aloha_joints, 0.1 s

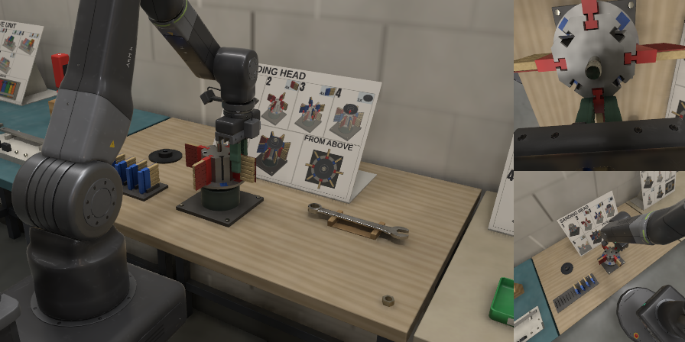R joints -5 35 97 0 48 98, 506 -29 117, 0 0 -100, 100 -5 0, 11. Torso joints 477. Base. Camera -416 -582 603, 79 44 -42, 49 -87 1
[-0.084, 0.612, 1.688, -0.005, 0.841, 1.704, 0.10, 0.477, 0.000, 0.000, 0.000]

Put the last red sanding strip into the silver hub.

[-0.083, 0.617, 1.691, -0.005, 0.835, 1.704, 0.00, 0.477, 0.000, 0.000, 0.000]
